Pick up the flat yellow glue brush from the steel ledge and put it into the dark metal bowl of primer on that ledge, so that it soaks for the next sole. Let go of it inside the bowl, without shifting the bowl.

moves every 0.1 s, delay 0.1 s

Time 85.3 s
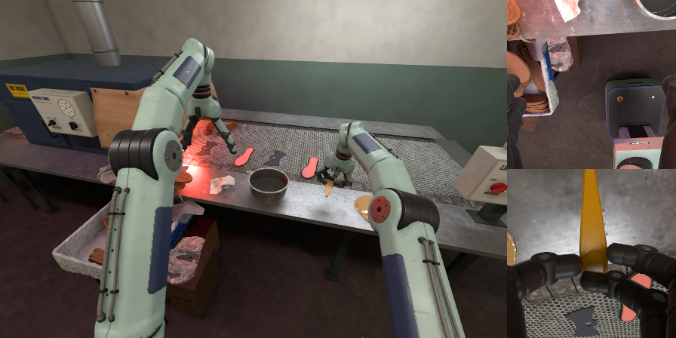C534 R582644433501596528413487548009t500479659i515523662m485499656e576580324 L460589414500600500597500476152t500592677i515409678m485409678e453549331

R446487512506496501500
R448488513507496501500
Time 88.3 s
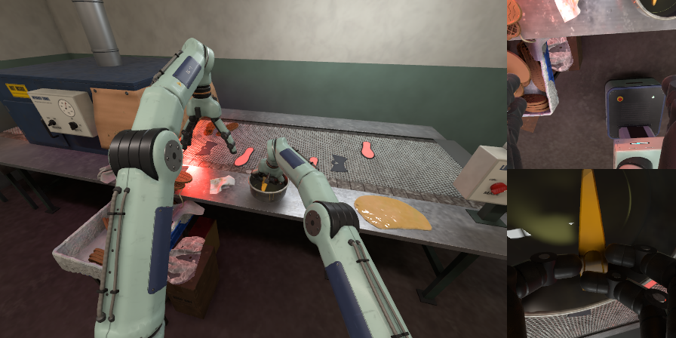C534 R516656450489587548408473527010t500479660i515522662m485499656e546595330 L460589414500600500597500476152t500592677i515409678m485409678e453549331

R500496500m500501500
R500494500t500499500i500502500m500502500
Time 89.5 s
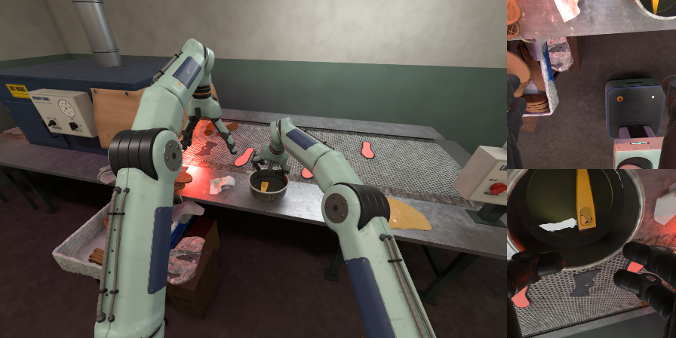C534 R518631438489587548408473527062t500457669i515544675m485538667e554568319 L460589414500600500597500476152t500592677i515409678m485409678e453549331

R505474477t500493504i500511502m500510508
R504482486i500507501m500506503
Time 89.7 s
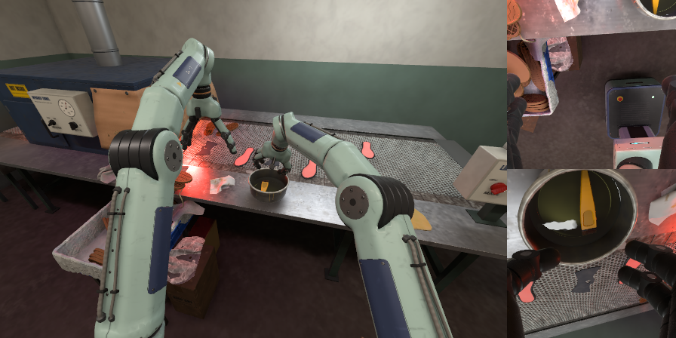C534 R519624433489587548408473527075t500451676i515551678m485546676e556562314 L460589414500600500597500476152t500592677i515409678m485409678e453549331

Rt500499499i500502500m500503501
Rt500499500i500499500
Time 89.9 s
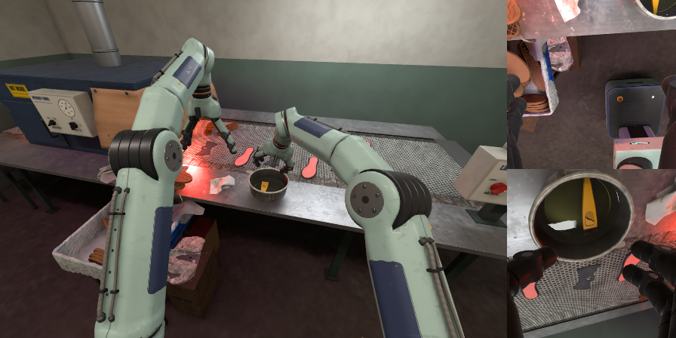C534 R520621430489587548408473527081t500448676i515555678m485549677e557560313 L460589414500600500597500476152t500592677i515409678m485409678e453549331

R500501500i500498500
Ri500497500
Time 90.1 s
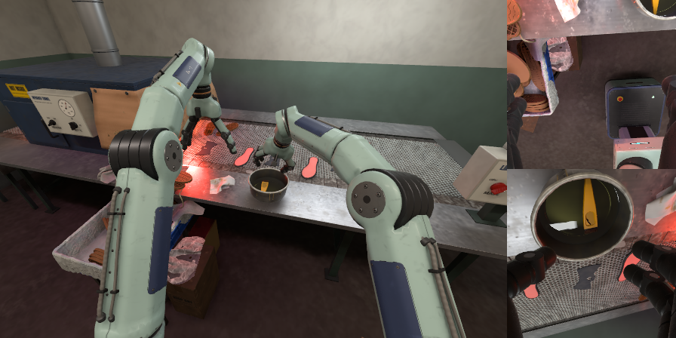C534 R520621430489587547408474527082t500448676i515554678m485550678e557560313 L460589414500600500597500476152t500592677i515409678m485409678e453549331

Ri500497500
hold
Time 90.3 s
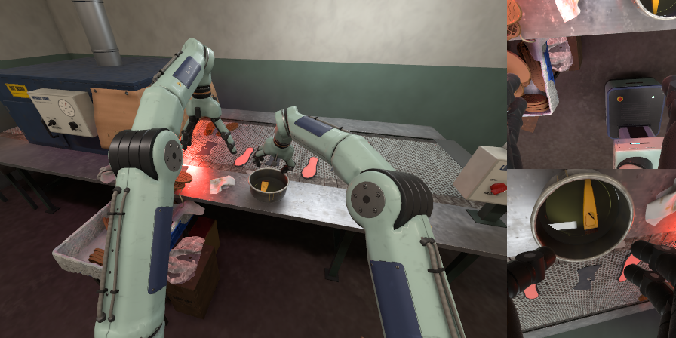C534 R520621430489587547408474527082t500447676i515553678m485550678e557560313 L460589414500600500597500476152t500592677i515409678m485409678e453549331

Ri500498500
hold
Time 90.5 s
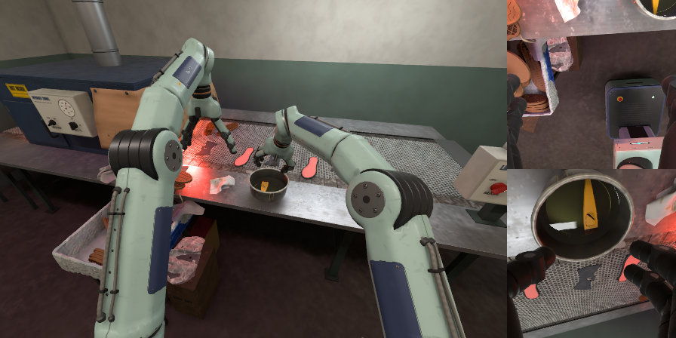C534 R520621430489587547408474527081t500447676i515552678m485550678e557560313 L460589414500600500597500476152t500592677i515409678m485409678e453549331

hold
hold
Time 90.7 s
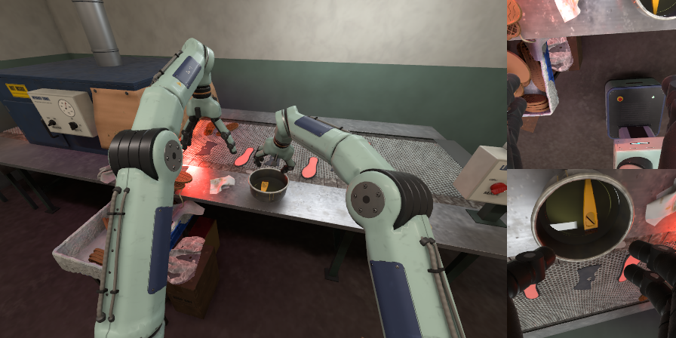C534 R520621430489587547408474527081t500447676i515551678m485550678e557560313 L460589414500600500597500476152t500592677i515409678m485409678e453549331

hold
hold
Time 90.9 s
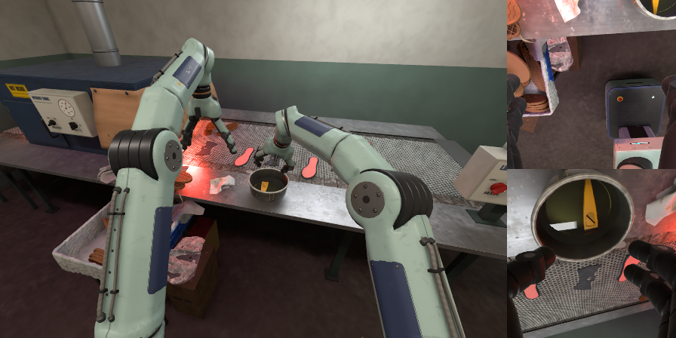C534 R520621430489587547408474527081t500447676i515551678m485550678e557560313 L460589414500600500597500476152t500592677i515409678m485409678e453549331

hold
hold
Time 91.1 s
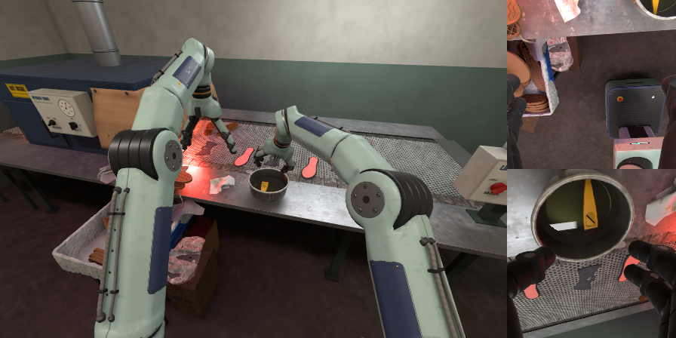C534 R520621430489587547408474527081t500447676i515551678m485550678e557560313 L460589414500600500597500476152t500592677i515409678m485409678e453549331

hold
hold
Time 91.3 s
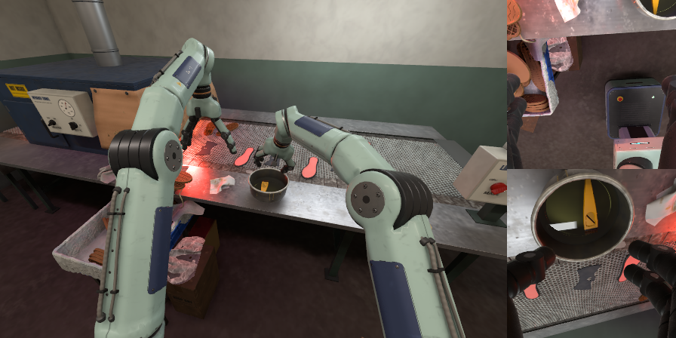C534 R520621430489587547408474527081t500447676i515551678m485550678e557560313 L460589414500600500597500476152t500592677i515409678m485409678e453549331

done
